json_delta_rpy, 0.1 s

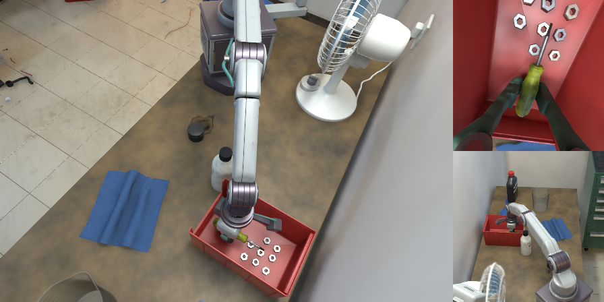R 562 -147 42, 4 -2 -100, 72 -70 4, 21. Camera 725 -245 723, -48 17 -86, 23 97 7

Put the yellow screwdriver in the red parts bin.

{"arm": {"position": {"x": -0.1, "y": -0.1, "z": -4.8}, "grip": 0.11}}
